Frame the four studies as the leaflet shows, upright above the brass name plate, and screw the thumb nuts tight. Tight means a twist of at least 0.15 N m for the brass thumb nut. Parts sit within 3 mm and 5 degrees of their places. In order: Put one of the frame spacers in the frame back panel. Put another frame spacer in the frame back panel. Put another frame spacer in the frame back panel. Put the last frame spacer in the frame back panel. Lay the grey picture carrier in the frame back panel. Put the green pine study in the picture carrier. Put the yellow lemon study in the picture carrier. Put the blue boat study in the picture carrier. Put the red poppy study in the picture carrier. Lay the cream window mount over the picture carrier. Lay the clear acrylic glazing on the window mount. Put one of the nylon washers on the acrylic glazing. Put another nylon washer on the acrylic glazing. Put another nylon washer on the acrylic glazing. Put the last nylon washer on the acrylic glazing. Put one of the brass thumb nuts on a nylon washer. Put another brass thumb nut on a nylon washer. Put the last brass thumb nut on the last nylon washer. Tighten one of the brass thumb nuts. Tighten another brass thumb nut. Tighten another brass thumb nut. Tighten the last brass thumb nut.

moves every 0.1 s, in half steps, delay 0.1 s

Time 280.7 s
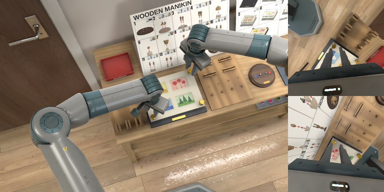C569 R534787387500600500572501431029e608700349 L490787344500600500406500535029e425688300

R509496467500366498500 L492496527500368500500
R509496467500364498500e510506500 L492496529500366500500
R509496467500364498500e512502497 L492496527500366500500
R511498467498364499500e514500499 L490498527500364502500
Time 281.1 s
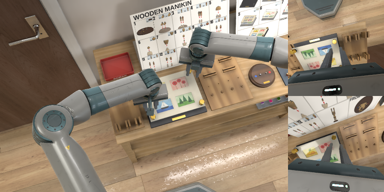C569 R535787383500600500600500499029e612700349 L489787348500600500407500463029e427686301

R511498467498364500500e514504497 L490498527500364502500
R509496467500364500500e514502499 L492496529500364502500
R509498467500364500500e514504497 L492498527500366500500
R509496467500364500500e512502499 L494496526502366500500
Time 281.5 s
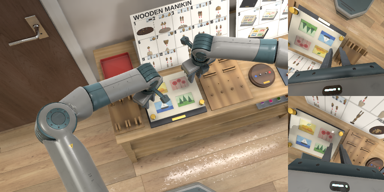C569 R537787378500600500574500567029e615700348 L488787353499600499457499410029e429685302

R509498467500366498500e514502497 L492498527502366500500
R509496467500366500500e512502499 L492494529500364500500
R508498465500364500500e512504497 L492498527500364500500
R509496467500364500500e514500497 L490496529500364500500
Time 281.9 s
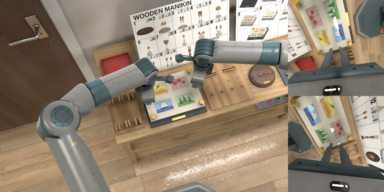C569 R538787373500600500508500600029e618699348 L486786358500600499530499405029e431683303

R509498467500364500500 L492498527500366500500e523498511
R509494467500364500500 L490494527500366500500e523492511
R509494467500364498500 L490496527500366502500e525488510
R508498465500364498500 L492498527500364500500e525492510
